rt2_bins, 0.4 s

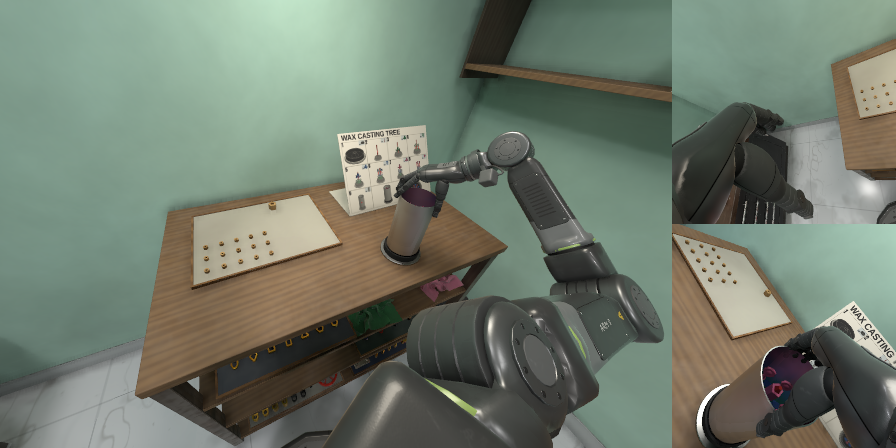R 246 -603 199, 18 2 -98, 97 15 18, 95, tips 15 -8 124, 21 104 125, 4 101 126, -12 100 122, -28 97 106. L 367 50 510, 0 1 -100, -100 0 0, 96, tips 15 12 123, 21 -106 124, 4 -106 125, -13 -107 122, -28 -104 102. Head -49 37. Camera 96 -69 529, 48 -60 -64, -75 -66 6

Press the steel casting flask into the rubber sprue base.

0 129 128 115 128 128 128 43 128 128 128 128 128 128 128 128 128 128 128 128 128 128 128 128 128 128 128 128 128 0 128 128 128 128 128 128 128 128 128 128 128 128 128 128 128 128 128
